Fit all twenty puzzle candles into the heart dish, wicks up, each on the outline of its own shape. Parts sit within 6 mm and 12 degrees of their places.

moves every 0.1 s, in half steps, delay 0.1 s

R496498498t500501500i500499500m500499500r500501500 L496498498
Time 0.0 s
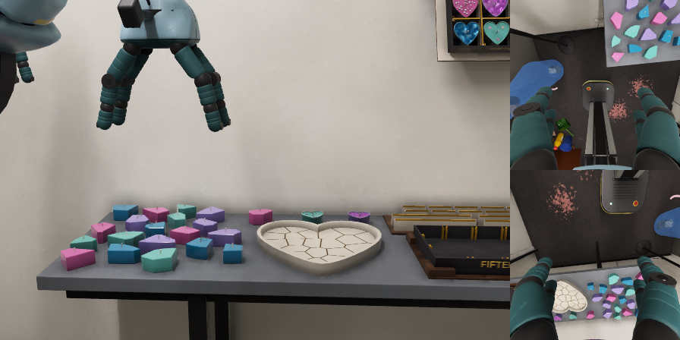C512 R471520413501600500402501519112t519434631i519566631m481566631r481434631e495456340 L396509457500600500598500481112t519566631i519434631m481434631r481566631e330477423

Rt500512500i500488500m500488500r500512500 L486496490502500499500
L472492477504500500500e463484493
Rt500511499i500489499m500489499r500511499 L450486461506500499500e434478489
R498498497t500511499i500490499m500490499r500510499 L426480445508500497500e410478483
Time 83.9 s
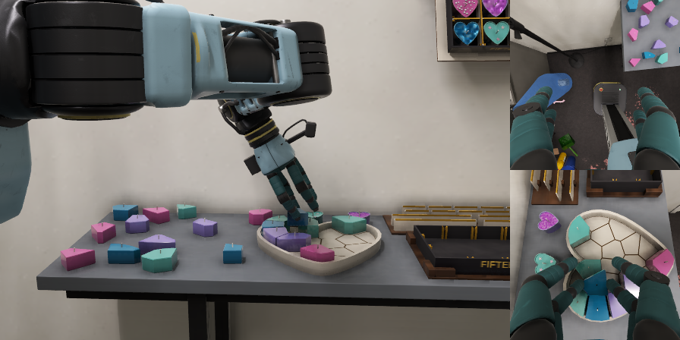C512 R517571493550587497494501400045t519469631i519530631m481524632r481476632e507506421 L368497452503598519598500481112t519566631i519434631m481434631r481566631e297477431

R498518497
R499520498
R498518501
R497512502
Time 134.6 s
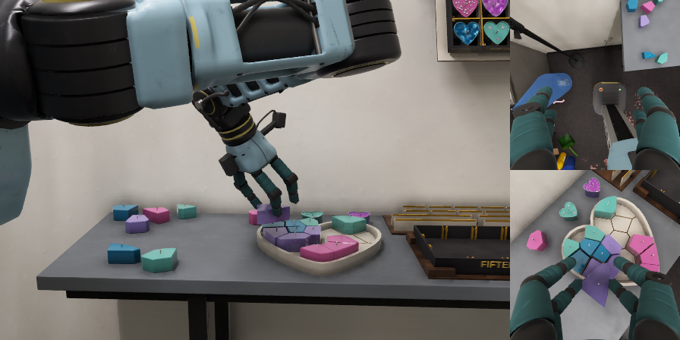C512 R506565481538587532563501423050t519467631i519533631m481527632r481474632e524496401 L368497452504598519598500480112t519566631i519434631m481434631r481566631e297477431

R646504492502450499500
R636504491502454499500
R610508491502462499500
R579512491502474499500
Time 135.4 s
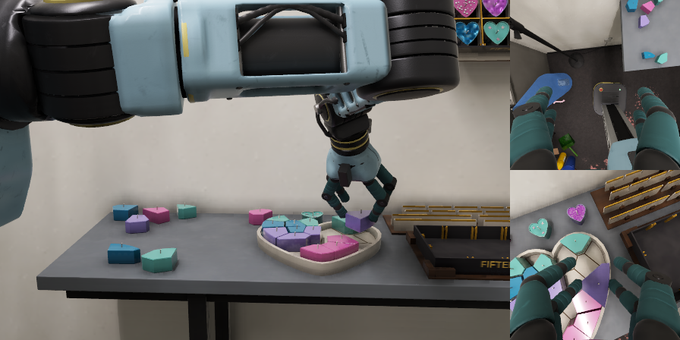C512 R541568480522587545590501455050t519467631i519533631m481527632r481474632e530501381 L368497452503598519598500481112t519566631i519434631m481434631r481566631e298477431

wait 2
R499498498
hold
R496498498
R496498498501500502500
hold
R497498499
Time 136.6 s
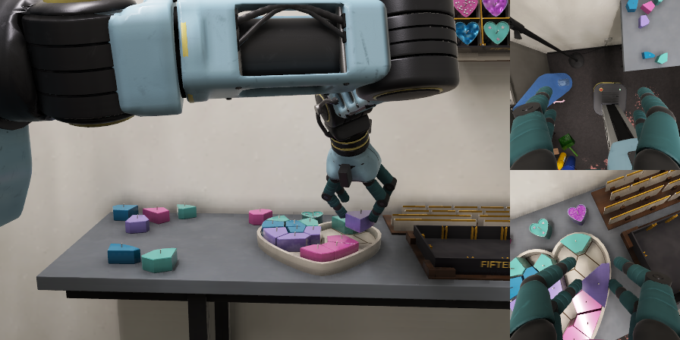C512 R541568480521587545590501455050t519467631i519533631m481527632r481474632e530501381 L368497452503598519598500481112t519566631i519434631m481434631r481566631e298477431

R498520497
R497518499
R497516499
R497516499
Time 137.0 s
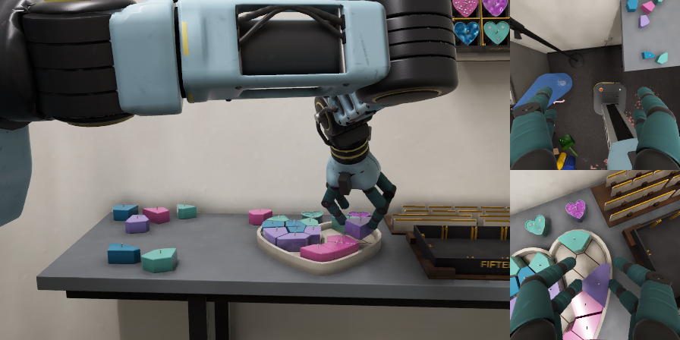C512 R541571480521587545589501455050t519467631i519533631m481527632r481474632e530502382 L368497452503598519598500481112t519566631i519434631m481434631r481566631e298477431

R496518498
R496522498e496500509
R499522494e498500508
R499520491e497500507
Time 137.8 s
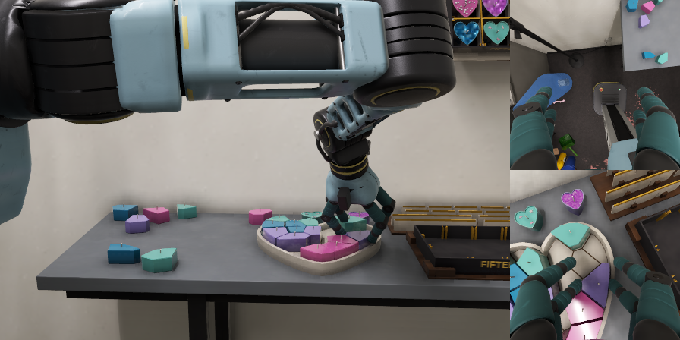C512 R540577479521587545590501456050t519467631i519533631m481527632r481474632e530502383 L368497452503598519598500481112t519566631i519434631m481434631r481566631e297477431

Rm500497498r500500497
R501500497m500495498r500503497
Rm500504500r500497499
Rm500508500r500495500
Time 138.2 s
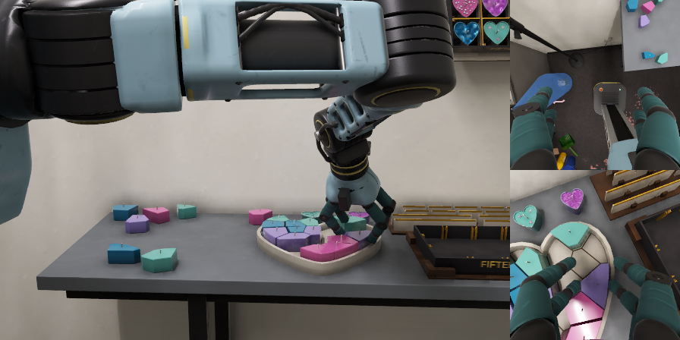C512 R541577479521587545590501456050t519467631i519533631m481526630r481472630e530502383 L368497452503598519598500481112t519566631i519434631m481434631r481566631e297477431

Rm500513501r500494502
Rr500497502
Rm500501501r500500501
Rm500496500r500502500
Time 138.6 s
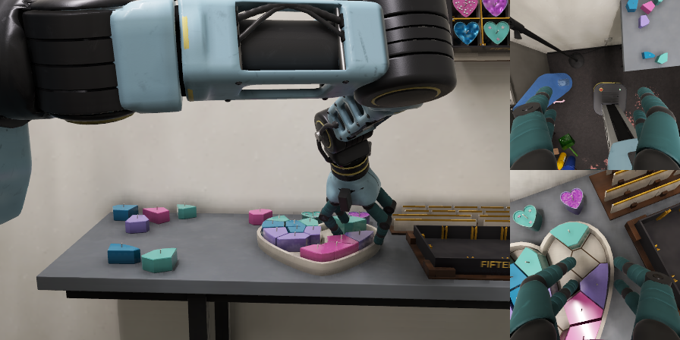C512 R541577479521587545590501455050t519467631i519533631m481537631r481467631e530502383 L368497452503598519598500481112t519566631i519434631m481434631r481566631e297477431

Rm500495500
Rm500496500
hold
hold
R497488499
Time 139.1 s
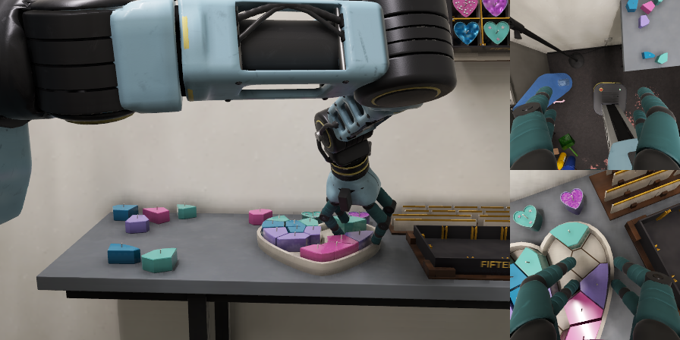C512 R541577479521587545590501455050t519467631i519533631m481532631r481468631e530502383 L368497452503598519598500481112t519566631i519434631m481434631r481566631e297477431

R497476499
R497464499
R493456497500502500500
R469452491500510500500
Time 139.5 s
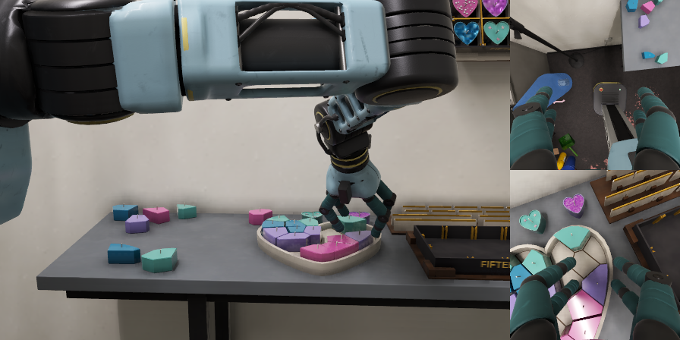C512 R540573479521586545590501455050t519467631i519533631m481531631r481468631e530501382 L368497452503598519598500481112t519566631i519434631m481434631r481566631e297477431

R439452486500520500500
R403460480499532498500
R375472476499542498500
R352480474500548500500e486482558
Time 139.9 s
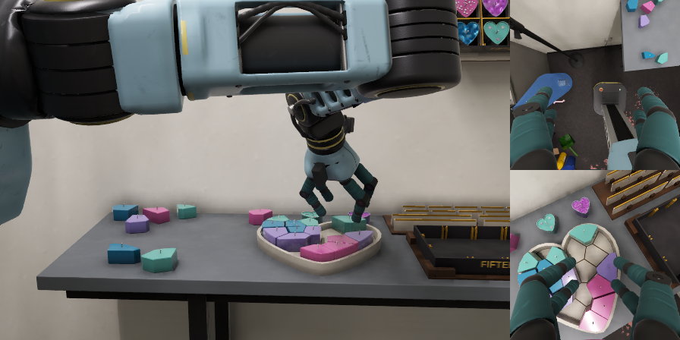C512 R530566477527587542583501445050t519467631i519533631m481531631r481468631e531500381 L368497452503598519598501481112t519566631i519434631m481434631r481566631e297477431

R339486472500552500500e476478586
R334492471500554500500e463480608
R331498471500554500500e446480625
R328504470500554500500e429490636
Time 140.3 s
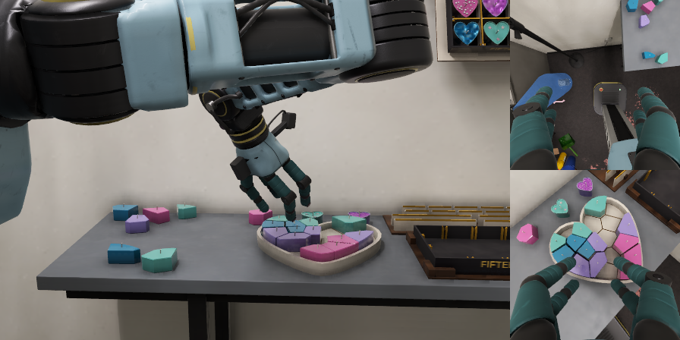C512 R503564472538586533563501422050t519467631i519533631m481531631r481468631e527497392 L368497452503598519598501481112t519566631i519434631m481434631r481566631e297477431

R328506470498554501500e414496635
R334510471498554501500
R347516473498550501500
R378532477498540501500
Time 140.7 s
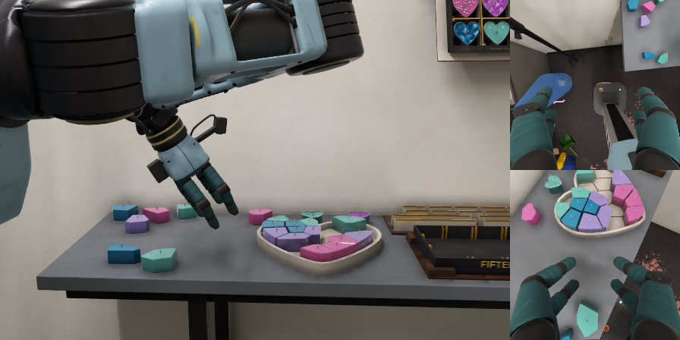C512 R476565468547586519536502407050t519467631i519533631m481531631r481468631e514496414 L368497452503598519598501481112t519566631i519434631m481434631r481566631e297477431

R411546482498528501500
R450540488498516501500
R479522492
hold
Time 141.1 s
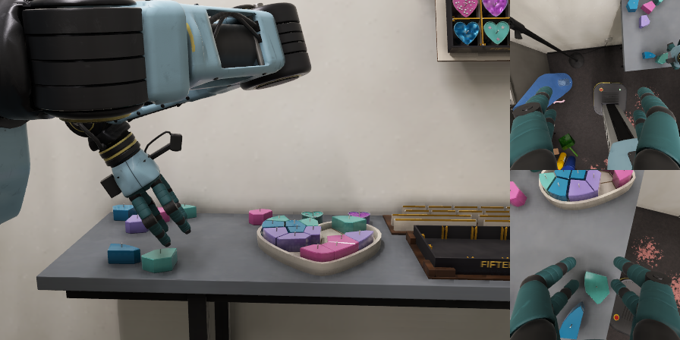C512 R461572465549586511520500402050t519467631i519533631m481531631r481468631e501501426 L367497452503598519598500481112t519566631i519434631m481434631r481566631e297477431

hold
R501500497
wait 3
R503500498
hold
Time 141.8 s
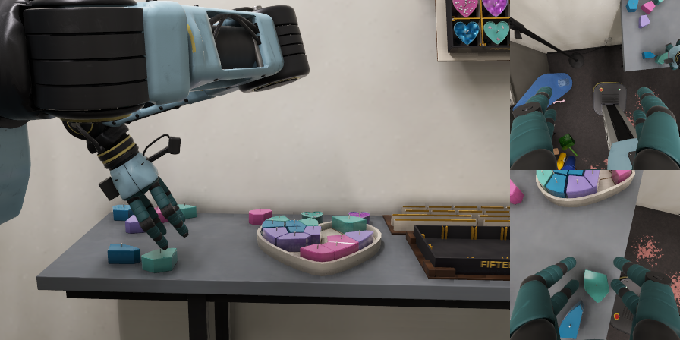C512 R461572465549587510520501402050t519467631i519533631m481531631r481468631e500501427 L368497452504598519598500481112t519566631i519434631m481434631r481566631e297477431

hold
hold
R501516497t500499500i500502500m500503500r500497500
R500532496
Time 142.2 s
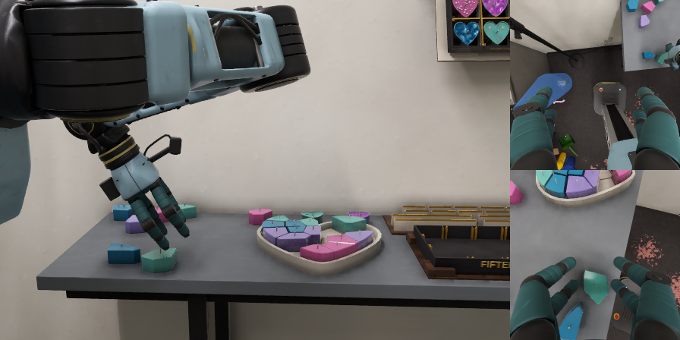C512 R461572465549587510520501402050t519467631i519533631m481531631r481468631e501501426 L368497452503598519598500481112t519566631i519434631m481434631r481566631e297477431

R500540496
R501538497t500499500m500502500
R501524497
hold
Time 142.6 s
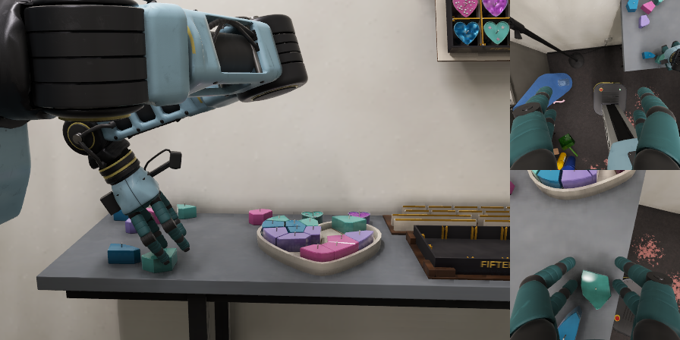C512 R461579465549587510520500402052t519466631i519535631m481534631r481466631e500504427 L368497452503598519598500481112t519566631i519434631m481434631r481566631e297477431

hold
hold
hold
Rm500492500r500507500
hold
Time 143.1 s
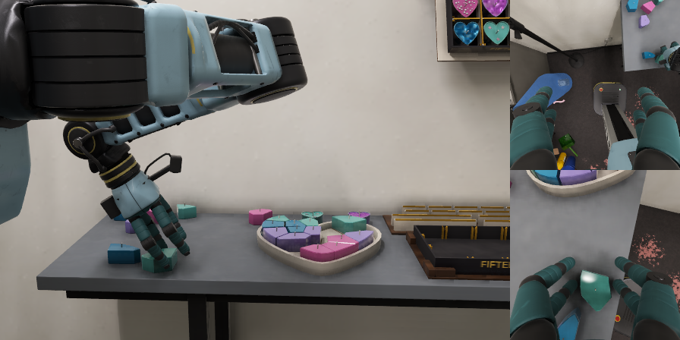C512 R461580464549587510520501402053t519466631i519535631m481534631r481466631e500505427 L368497452504598519598500481112t519566631i519434631m481434631r481566631e297477431

hold
Rm500497500
Rm500497499r500505500
Rm500495499r500507500
Rm500494498r500509499
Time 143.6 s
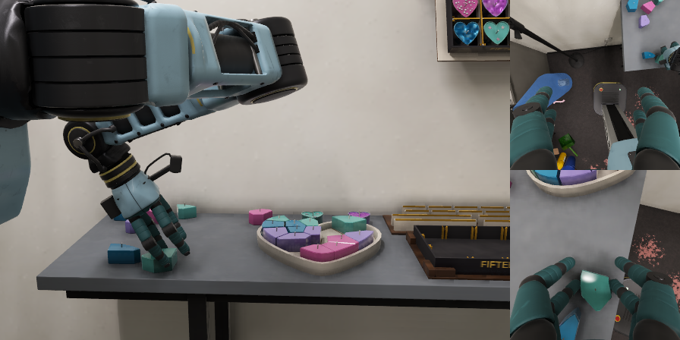C512 R461580464549587510520501402053t519466631i519535631m481529631r481471631e500505427 L368497452504598519598500481112t519566631i519434631m481434631r481566631e297477431

Rm500492498r500510498
Rm500491498r500510498
Rm500490498r500510497
hold
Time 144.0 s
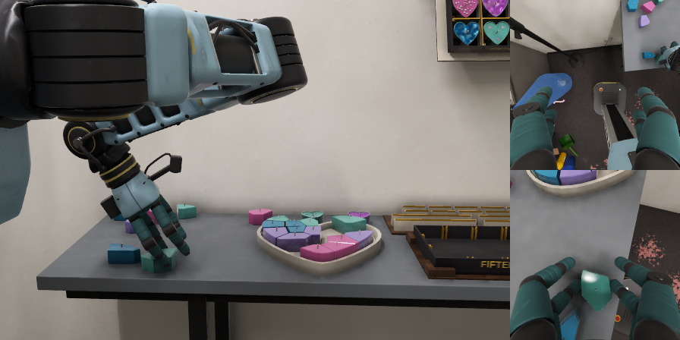C512 R461580464549587510520501402053t519466631i519535631m481528631r481473632e500505427 L368497452503598519598500481112t519566631i519434631m481434631r481566631e297477431

hold
R502488499
R502472499
R503454498
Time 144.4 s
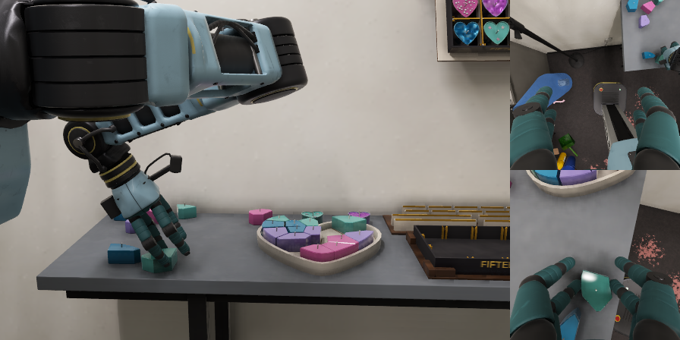C512 R461579464549587510520501402053t519466631i519535631m481528631r481473631e500505427 L368497452503598519598500481112t519566631i519434631m481434631r481566631e297477431

R507442500502498499500
R527442509502494499500
R556452522500488500500
R590464538500482500500
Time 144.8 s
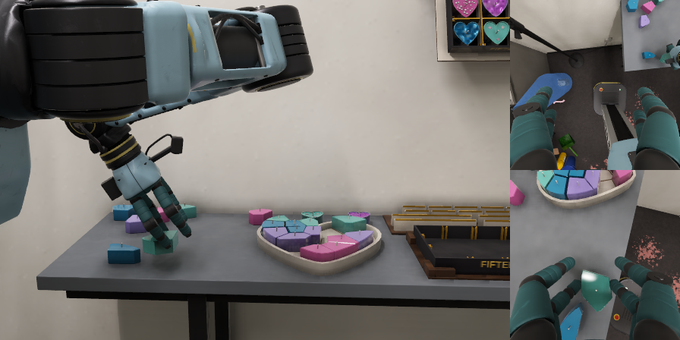C512 R463571465549586512521501402053t519466631i519535631m481528631r481473631e502501425 L368497452504598519598500481112t519566631i519434631m481434631r481566631e297477431

R615476549500478500500
R636484557500474500500
R647490559502472499500e557488436
R653492561502470499500
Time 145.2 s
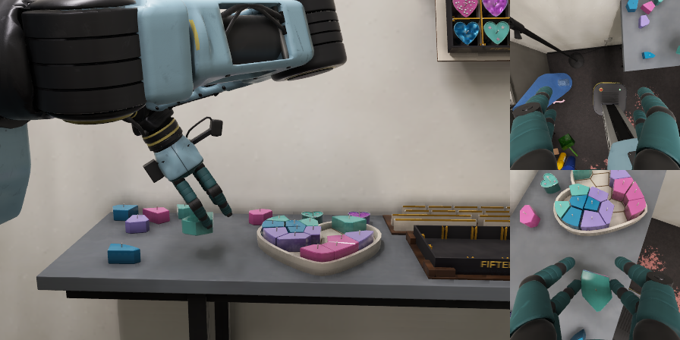C512 R480566473547587517533501406053t519465631i519535631m481528631r481473631e512498417 L368497452504598519598500480112t519566631i519434631m481434631r481566631e297477431

R653494561502470499500
R652498559502470499500
R647500559502470499500
R643502560502470499500
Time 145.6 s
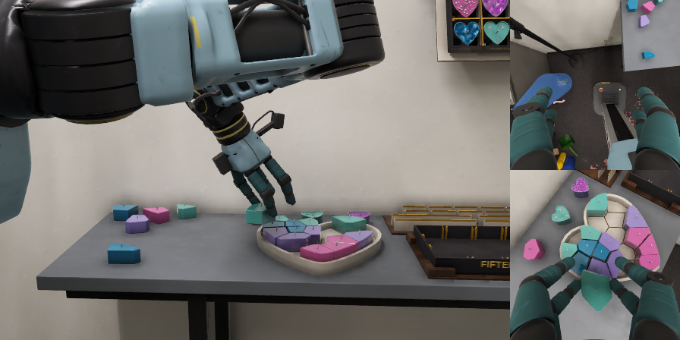C512 R505565484543587524548501412053t519465631i519535631m481528631r481473631e520497407 L368497452504598519598500480112t519566631i519434631m481434631r481566631e297477431

R633502559503472498500
R608506549503476498500
R579512536503482498500
R545510519
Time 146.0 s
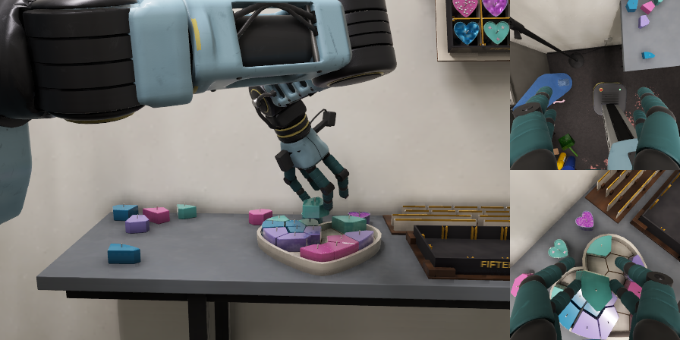C512 R526566493539587530561501420053t519465631i519535631m481528631r481473631e522499405 L368497452503598519598500480112t519566631i519434631m481434631r481566631e297477431

hold
hold
hold
hold
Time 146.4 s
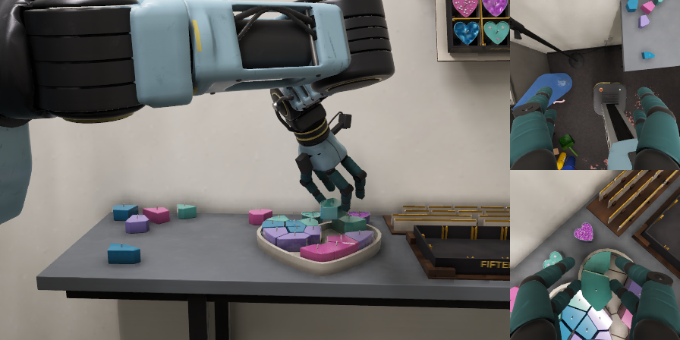C512 R534568497537587533565501424053t519465631i519535631m481528631r481473631e521500405 L368497452503598519598500481112t519566631i519434631m481434631r481566631e297477431

hold
hold
R496498498
R494498499
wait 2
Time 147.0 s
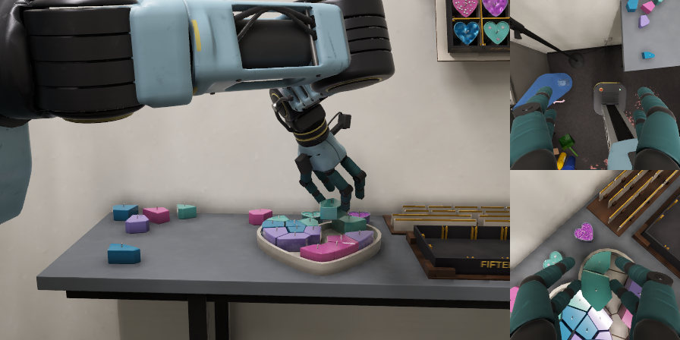C512 R533568497538586533565501424053t519465631i519535631m481528631r481473631e521500405 L368497452503598519598500481112t519566631i519434631m481434631r481566631e297477431

hold
hold
R500504500500498500500
R501510502
R500512500500498500500
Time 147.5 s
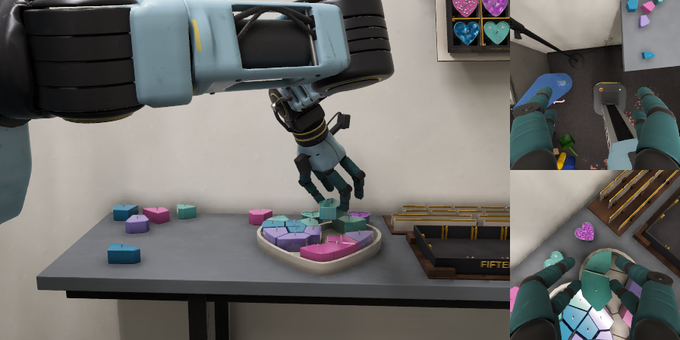C512 R533568497538586533565501424053t519465631i519535631m481528631r481473631e521500405 L368497452503598519598500481112t519566631i519434631m481434631r481566631e297477431

R500512500
R499512498
R499512498
R499512498
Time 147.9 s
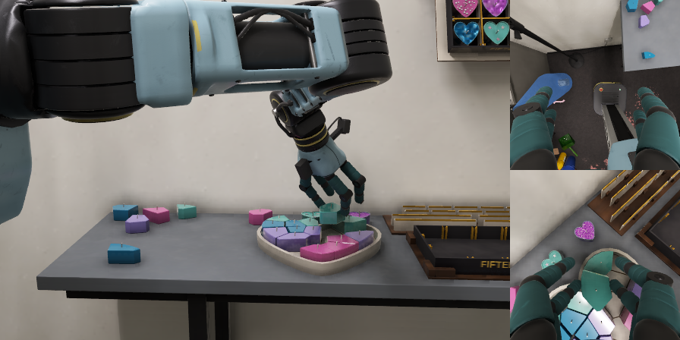C512 R533570498537587534566501425053t519465631i519535631m481528631r481473631e521501406 L368497452503598519598500481112t519566631i519434631m481434631r481566631e297477431

R497514499
R497518499
R499522498
R497522499e495502510
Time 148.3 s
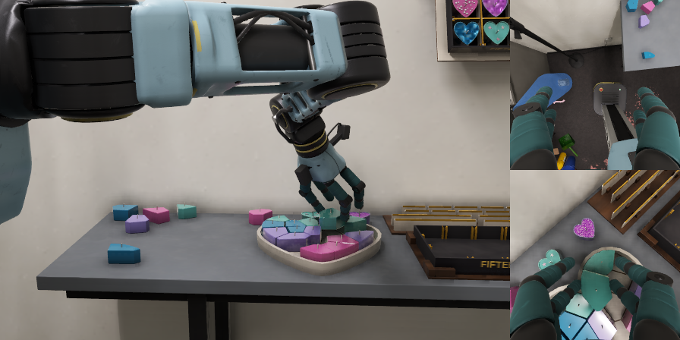C512 R533573498537587534566501425053t519465631i519535631m481528631r481473631e520502407 L368497452503598519598500481112t519566631i519434631m481434631r481566631e297477431

R497520499
hold
R497504499
hold
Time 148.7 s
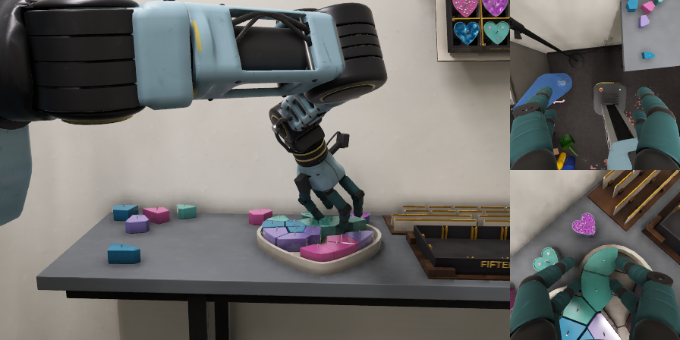C512 R533577498537587534566501425053t519465631i519535631m481528631r481473631e520503408 L368497452503598519598500481112t519566631i519434631m481434631r481566631e297477431

hold
Rm500507500r500491500
Rm500511500r500487500
Rm500514500r500486500
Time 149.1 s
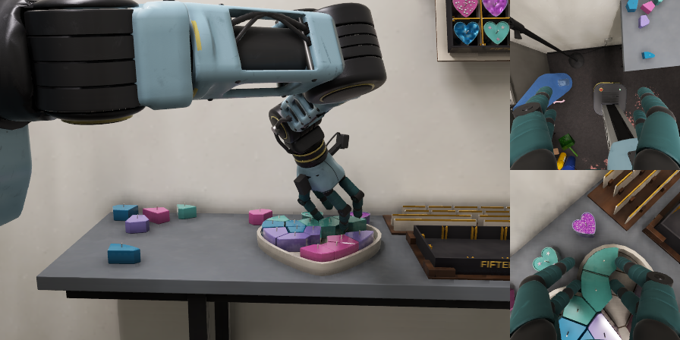C512 R533577498537587534566501425053t519465631i519535631m481531631r481470631e520503408 L368497452503598519598500480112t519566631i519434631m481434631r481566631e297477431

Rm500505500r500494500
Rm500498500r500502500
Rm500495500r500505500
hold
hold
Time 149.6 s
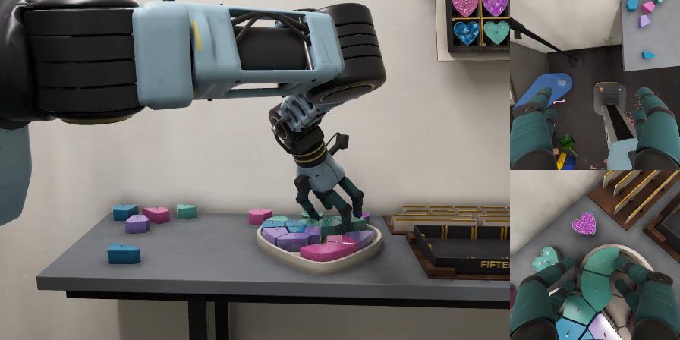C512 R533577498537587534566501425053t519465631i519535631m481537631r481462631e520503408 L368497452503598519598500481112t519566631i519434631m481434631r481566631e297477431

hold
R499488498m500499500
R501476497
R501464497
R494456499500498500500
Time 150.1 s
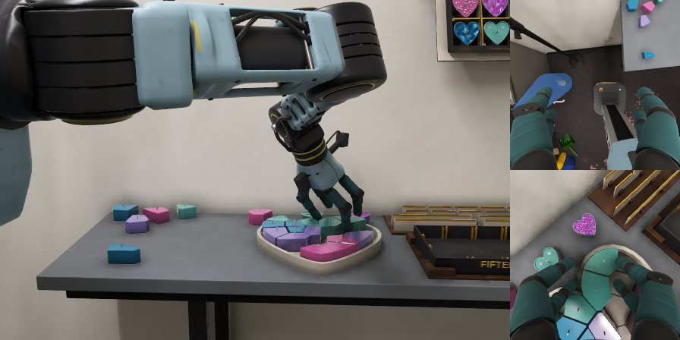C512 R533576498537587534566501425053t519465631i519535631m481535631r481465631e520502408 L368497452503598519598500481112t519566631i519434631m481434631r481566631e297477431

R469452503500486500500
R434452508500470500500
R398462514500452500500
R371472519500438500500
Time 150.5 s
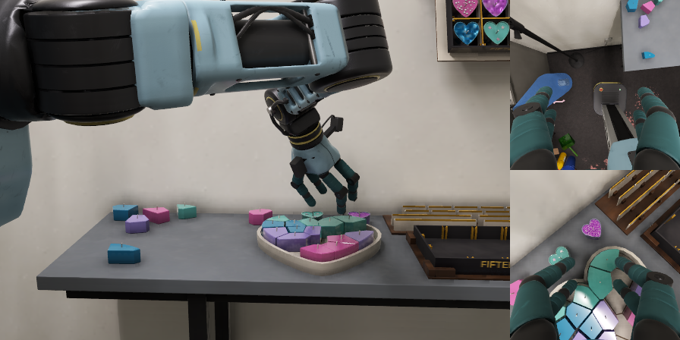C512 R529568499535586536571501430053t519465631i519535631m481534631r481465631e521500406 L368497452503598519598500481112t519566631i519434631m481434631r481566631e297477431

R351484522500428500500
R340488526500422500500e484494524
R334492528498420501500e476492534
R330494525499418503500
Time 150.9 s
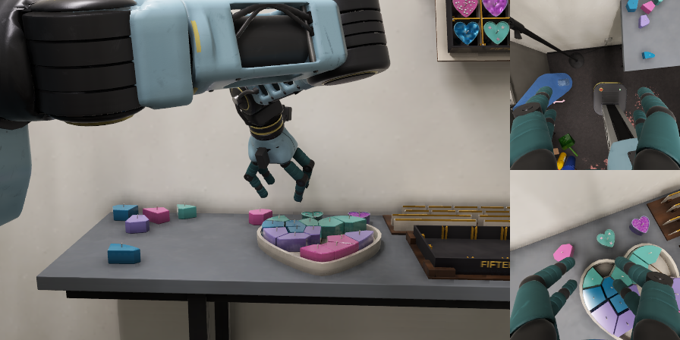C512 R505565502519586547593500462053t519465631i519535631m481534631r481465631e520498407 L368497452503598519598500480112t519566631i519434631m481434631r481566631e297477431

R329498524499418503500
R328500522501416502500
R325504521501416502500
R326508519501418502500
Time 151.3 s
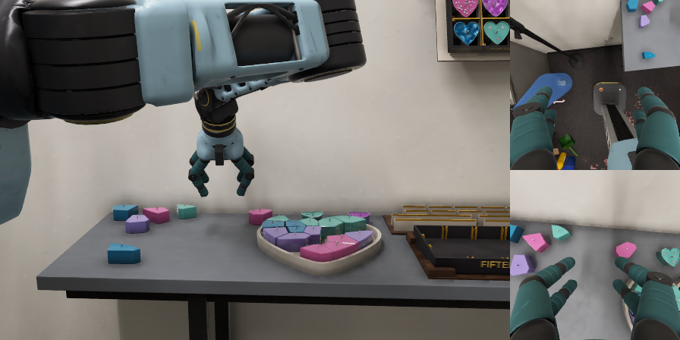C512 R480564506499587550600500503053t519465631i519535631m481534631r481465631e514498414 L368497452503598519598500481112t519566631i519434631m481434631r481566631e297477431

R331510520501420502500
R342516518501426502500
R370532515501440502500
R404544508502456503500e438534541
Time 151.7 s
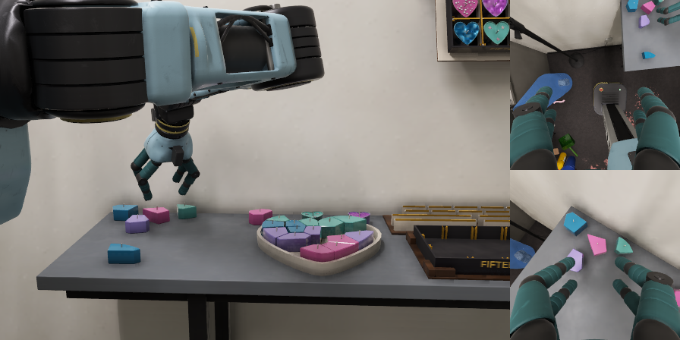C512 R448566510474587542585500553053t519465631i519535631m481534631r481465631e503502425 L368497452503598519598500481112t519566631i519434631m481434631r481566631e297477431

R444536501502474503500
R476520499
hold
hold
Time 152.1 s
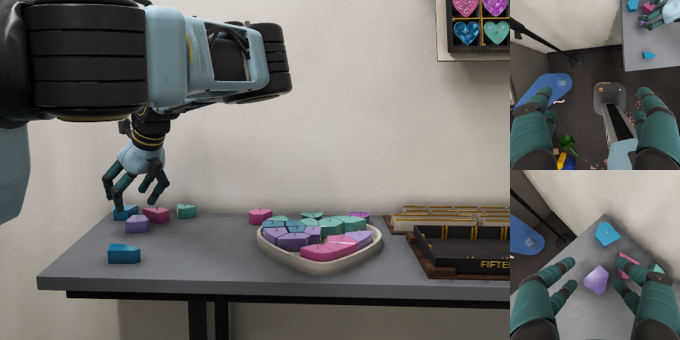C512 R436572511465587536573501568053t519465631i519535631m481534631r481465631e496506429 L368497452503598519598500481112t519566631i519434631m481434631r481566631e297477431

hold
hold
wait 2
R503498498
hold
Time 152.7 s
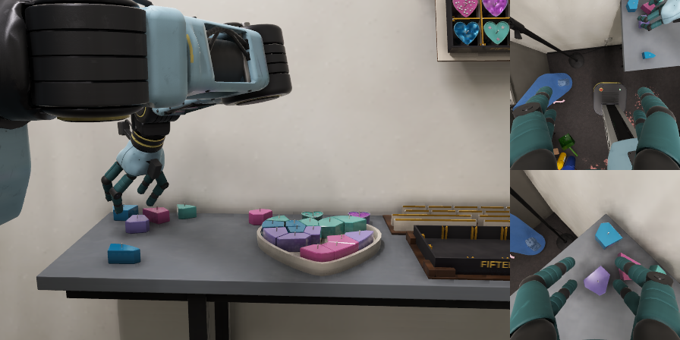C512 R435572511465586536573501569053t519465631i519535631m481534631r481465631e496506429 L368497452504598519598500481112t519566631i519434631m481434631r481566631e297477431

hold
hold
R501516497
R501534494
R501542494500498500500
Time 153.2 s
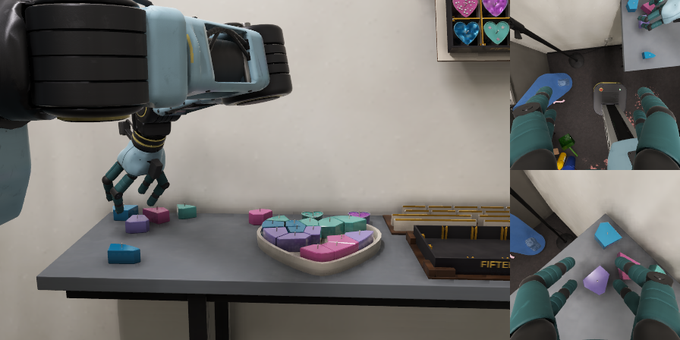C512 R436572511465586536573501569053t519465631i519535631m481534631r481465631e496507429 L368497452504598519598500481112t519566631i519434631m481434631r481566631e297477431

R502538496
R501526497
R501512497500500500500
hold
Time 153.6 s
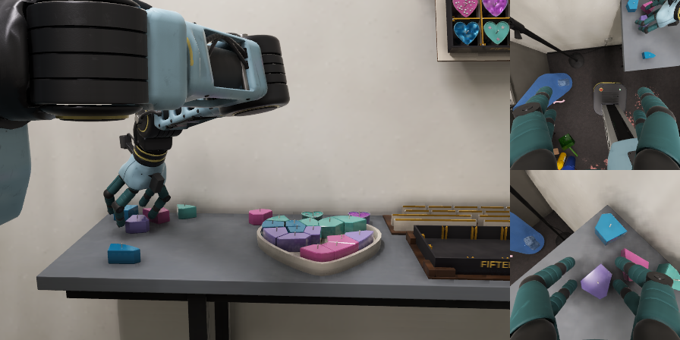C512 R436579511465586536572501569053t519465631i519535631m481534631r481465631e495510429 L368497452503598519598500481112t519566631i519434631m481434631r481566631e297477431

hold
hold
Rm500493500r500508500
hold
Rm500494500
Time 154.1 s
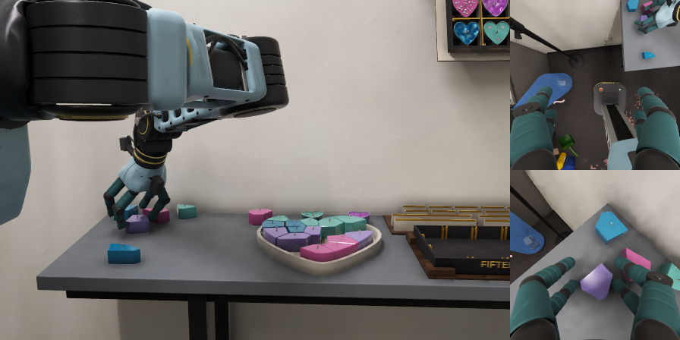C512 R436580511465587536572501569053t519465631i519535631m481532631r481469631e495510429 L368497452504598519598500481112t519566631i519434631m481434631r481566631e297477431

hold
Rm500495500r500504500
Rm500493499r500505499
Rm500491498r500507499
Rm500490498r500508499
Rm500489497r500510498
Rm500488497r500511498
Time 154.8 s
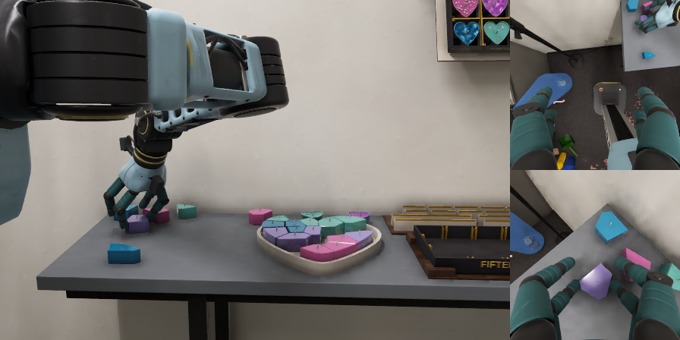C512 R436580511465587536572501569053t519465631i519535631m481528631r481471631e495510429 L368497452504598519598500481112t519566631i519434631m481434631r481566631e297477431

hold
hold
R501486497
R501472497
R502454496
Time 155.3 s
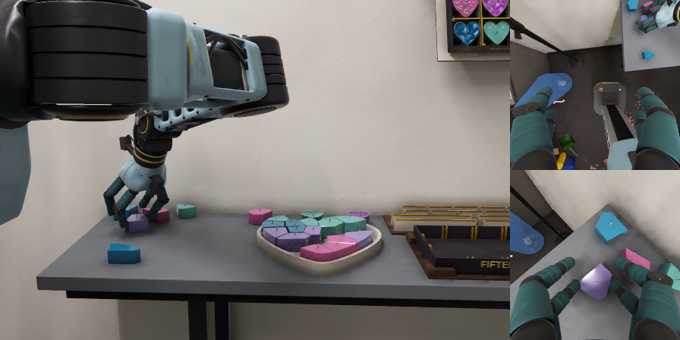C512 R436579511465586536572501569053t519465631i519535631m481527631r481471631e495510429 L368497452504598519598500481112t519566631i519434631m481434631r481566631e297477431

R508444495
R533442489
R562450478
R595464467500502500500
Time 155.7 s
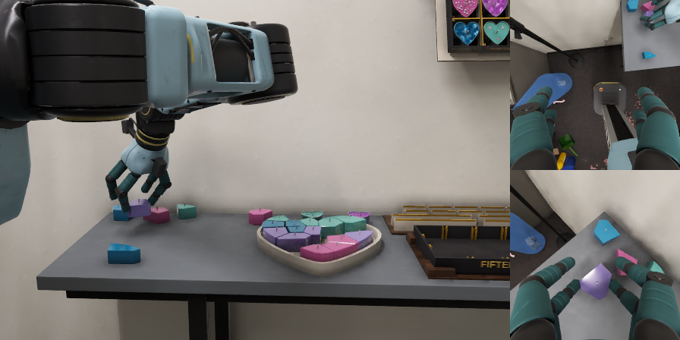C512 R439570510465586536572501569053t519465631i519535631m481527631r481471631e498506428 L367497452504598519598500481112t519566631i519434631m481434631r481566631e297477431

R622478457
R642488452
R655492446498502501500
R660496443e573498410
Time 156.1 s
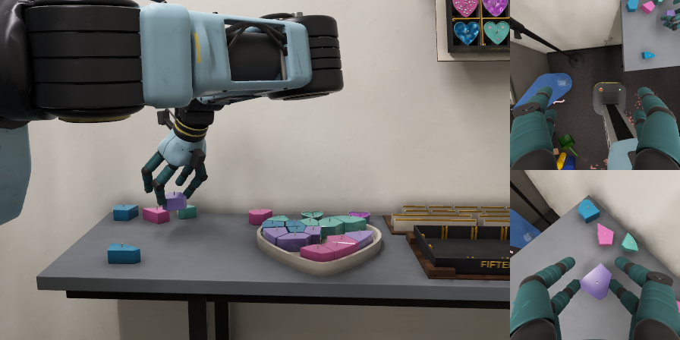C512 R456566505465586537573501568053t519465631i519535631m481527631r481471631e511504418 L368497452504598519598500480112t519566631i519434631m481434631r481566631e297477431

R662498442
R662500442499502498500
R663500444
R664500445499502498500
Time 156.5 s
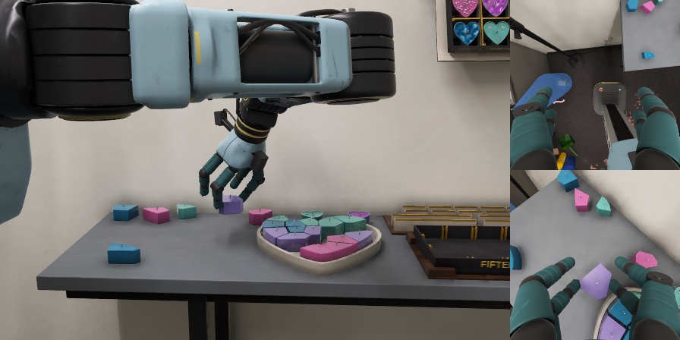C512 R486566494465586537574501567053t519465631i519535631m481527631r481471631e522504403 L368497452504598519598500480112t519566631i519434631m481434631r481566631e297477431

R663500448500502500500
R657502450500502500500
R645506453
R618510462499502498500
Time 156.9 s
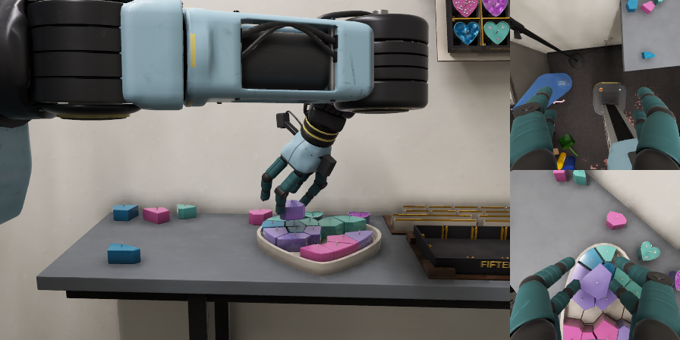C512 R514566486466586537575501567053t519465631i519535631m481527631r481472631e528506391 L368497452503598519598500480112t519566631i519434631m481434631r481566631e297477431

R585516471499502498500
R549512484
hold
hold
